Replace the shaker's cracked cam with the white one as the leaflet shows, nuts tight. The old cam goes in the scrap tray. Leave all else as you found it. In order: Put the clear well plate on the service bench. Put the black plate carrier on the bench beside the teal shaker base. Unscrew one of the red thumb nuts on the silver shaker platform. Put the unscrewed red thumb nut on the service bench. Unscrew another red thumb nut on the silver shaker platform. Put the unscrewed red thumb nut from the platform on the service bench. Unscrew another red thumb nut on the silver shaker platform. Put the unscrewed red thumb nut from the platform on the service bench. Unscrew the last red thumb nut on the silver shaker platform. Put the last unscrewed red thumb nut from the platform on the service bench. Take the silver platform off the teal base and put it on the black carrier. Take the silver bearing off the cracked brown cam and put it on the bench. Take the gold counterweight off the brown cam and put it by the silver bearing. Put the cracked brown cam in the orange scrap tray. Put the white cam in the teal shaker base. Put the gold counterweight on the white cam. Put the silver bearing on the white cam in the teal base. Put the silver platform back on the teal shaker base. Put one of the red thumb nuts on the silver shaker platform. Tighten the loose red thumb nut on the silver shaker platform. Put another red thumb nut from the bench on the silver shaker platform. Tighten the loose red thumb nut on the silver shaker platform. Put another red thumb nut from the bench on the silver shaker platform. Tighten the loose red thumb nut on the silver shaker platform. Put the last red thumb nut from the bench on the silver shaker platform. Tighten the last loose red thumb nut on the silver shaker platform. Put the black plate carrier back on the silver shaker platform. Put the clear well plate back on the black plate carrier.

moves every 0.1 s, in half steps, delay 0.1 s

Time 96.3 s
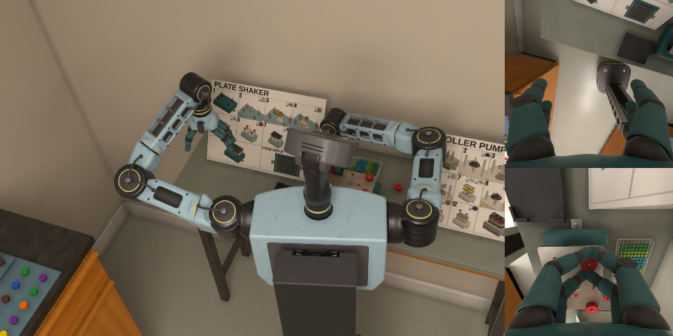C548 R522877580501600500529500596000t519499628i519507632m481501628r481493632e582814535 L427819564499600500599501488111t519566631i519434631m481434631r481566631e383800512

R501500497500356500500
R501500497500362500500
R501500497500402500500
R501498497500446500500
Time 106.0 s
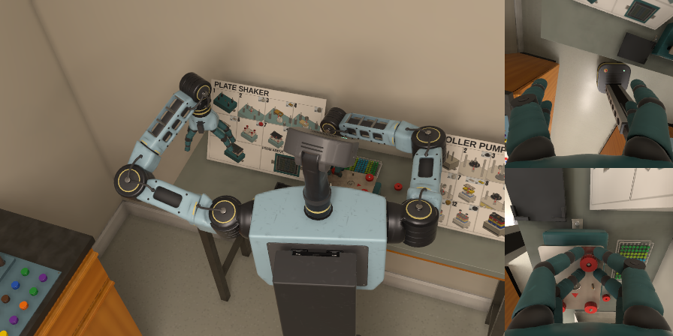C548 R522877580500600500556500583012t519486631i519514631m481514631r481487631e582814535 L427819564499600500599501488111t519566631i519434631m481434631r481566631e383800512

R501498497502644499500
R501498497500644500500
R501498497500644500500
R501500497500644500500
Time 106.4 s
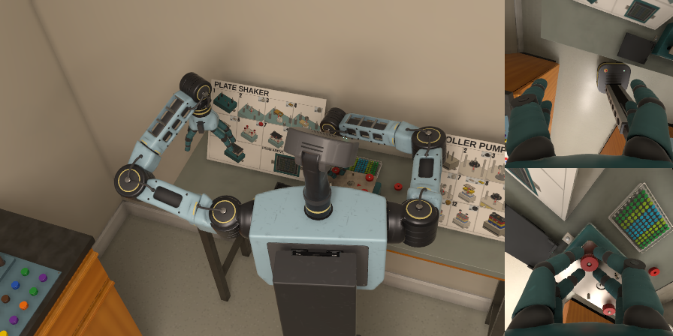C548 R521877580500600500597500523012t519486631i519514631m481513631r481487631e582814535 L427819564499600500599501488111t519566631i519434631m481434631r481566631e383800512

R503500496500644500500
R503500496500644500500
R503498496500644500500
R501498497500644500500
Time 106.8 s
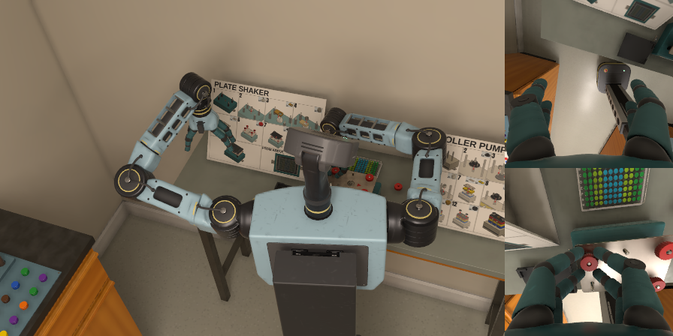C548 R521877579500600499582500443012t519486631i519514631m481513631r481487631e582815535 L427819564499600500599501488111t519566631i519434631m481434631r481566631e383800512

R502498499500644500500
R502500499500646500500
R502500499500646500500e495496503
R501500497500644500500
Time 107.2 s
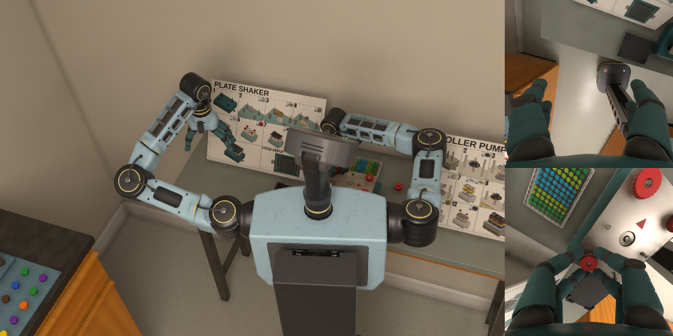C548 R520877579499600500511500401012t519486631i519514631m481513631r481487631e582816535 L427819564499600500599501488111t519566631i519434631m481434631r481566631e383800512

R501498497500644500500
R503498496500644500500
R503498496500644500500
R503498496500644500500
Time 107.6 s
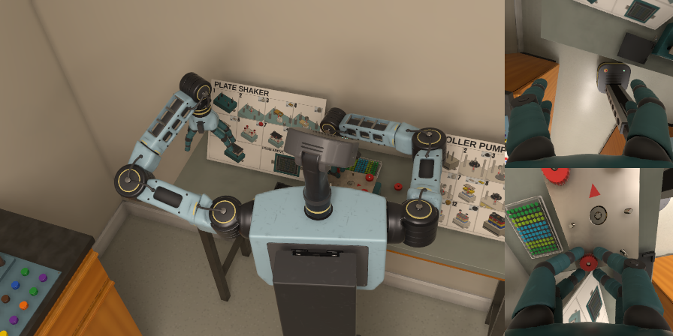C548 R520877580499600500433500426012t519486631i519514631m481513631r481487631e582815535 L427819564499600500599501488111t519566631i519434631m481434631r481566631e383800512

R501500497500644500500
R501500497500636500500
R501500497500598500500
hold
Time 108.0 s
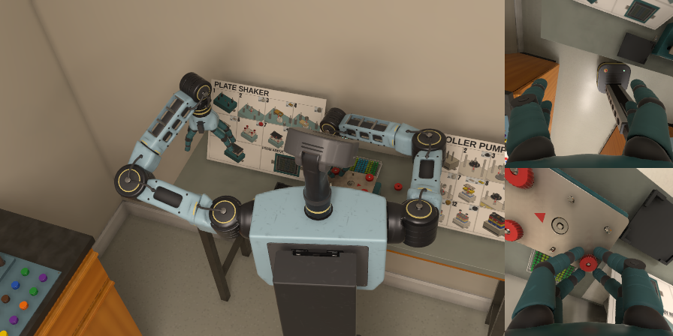C548 R520877581500600500400500510012t519486631i519514631m481513631r481487631e582816535 L427819564499600500599501488111t519566631i519434631m481434631r481566631e383800512

hold
hold
hold
Rt500505500i500495500m500495500r500505500
hold
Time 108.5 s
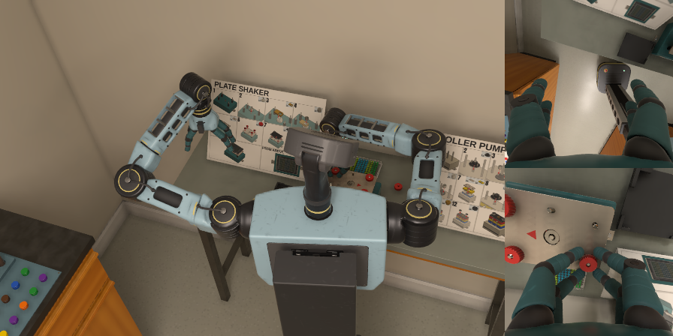C548 R520877581500600500403500523012t519486631i519514631m481513631r481487631e582816535 L427819564499600500599501488111t519566631i519434631m481434631r481566631e383800512

R504498498t500505500i500495500m500495500r500505500
R504498498501498502500t500505500i500495500m500495500r500505500
R504498498501496502500t500505500i500495500m500495500r500505500
R503498496500492500500t500503499i500494498m500494498r500506498
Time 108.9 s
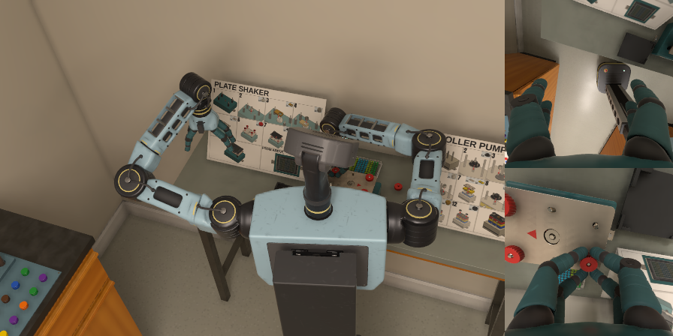C548 R520877581500600500403500523001t519492631i519509631m481508631r481492631e582816535 L427819564499600500599501488111t519566631i519434631m481434631r481566631e383800512

R501500497500482500500t500514492i500477487m500477486r500523486
R501500497500462500500t500525483i500463472m500462471r500538471
R501498497500426500500t499528481i500460467m500460466r500540466
R503498496500392500500t499526482
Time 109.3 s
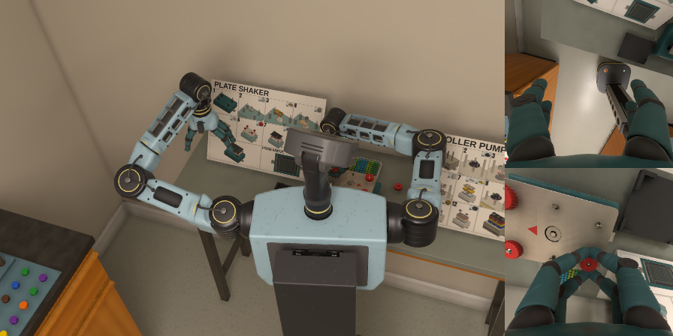C548 R520877581500600500401500513000t519496630i519506631m481505630r481495630e582816535 L427819564499600500599501488111t519566631i519434631m481434631r481566631e383800512

R503498496500368500500t499529479i500458461m500460462r500540462
R503498496500358500500t500531475i500455454m500457455r500543455
R503498496500354500500t500533471i500453447m500455448r500545448
R503498496500354500500
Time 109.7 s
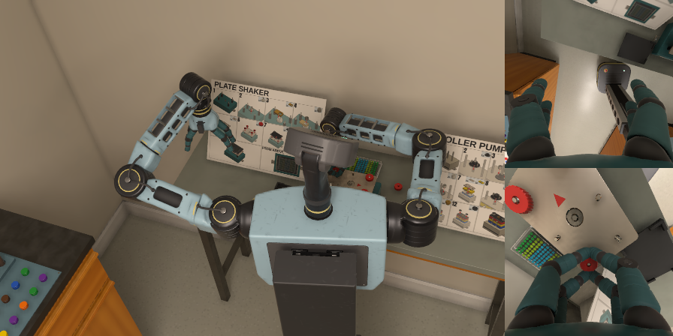C548 R520877580500600500415500447000t519497629i519505631m481503630r481497630e582816535 L427819564499600500599501488111t519566631i519434631m481434631r481566631e383800512

R503498496500354500500t499533472m500456449r500544449
R501498497500354500500t499532473
R501498497500354500500m500455448
R501498497500354500500
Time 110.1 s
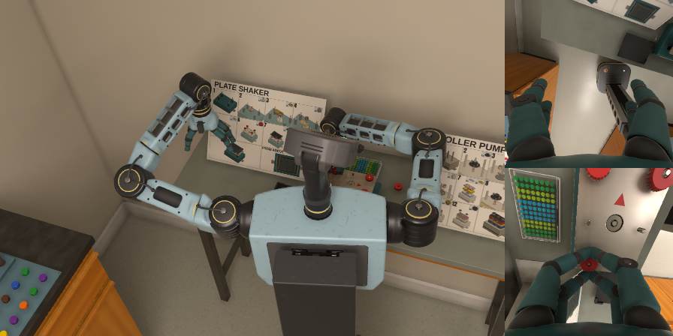C548 R520877580500600499485499401000t519497628i519506631m481503630r481497630e582815535 L427819564499600500599501488111t519566631i519434631m481434631r481566631e383800512

R503498496501354502500
R503498496501354502500
R503498496501354502500
R502498499500356500500r500545448
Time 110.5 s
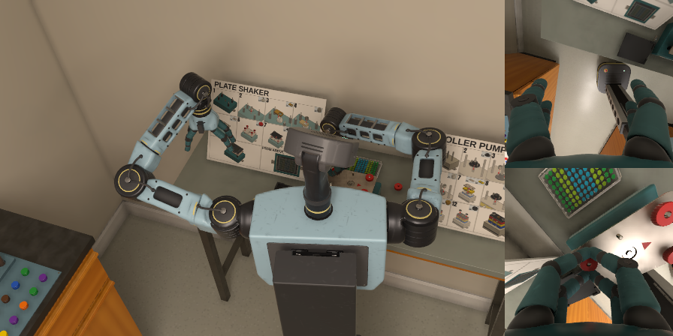C548 R521877579500600499565499424000t519497628i519506631m481504630r481497630e582815535 L427819564499600500599501488111t519566631i519434631m481434631r481566631e383800512

R502498499500356500500
R501498497502354499500m500454447
R503500496501354502500
R503500496501354502500t499530475i500455449
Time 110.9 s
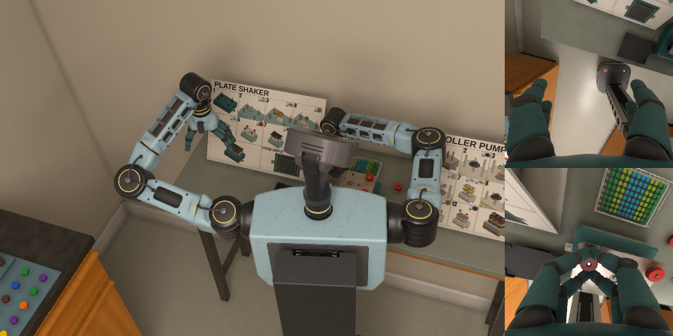C548 R521877580501600500600499509000t519500626i519505630m481504631r481496630e582814535 L427819564499600500599501488111t519566631i519434631m481434631r481566631e383800512

R504500498500354500500i500454447
R504498498500354500500m500454446
R502500499500354500500r500546447
R502500499500354500500m500455447r500544448
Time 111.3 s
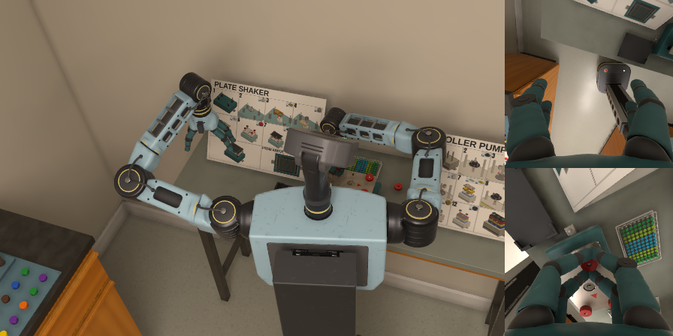C548 R522877580501600500558500581000t519500626i519505631m481503630r481498630e582814535 L427819564499600500599501488111t519566631i519434631m481434631r481566631e383800512

R501500497501354502500
R502498499500356500500i500453446
R502498499500356500500
R502500499500362500500
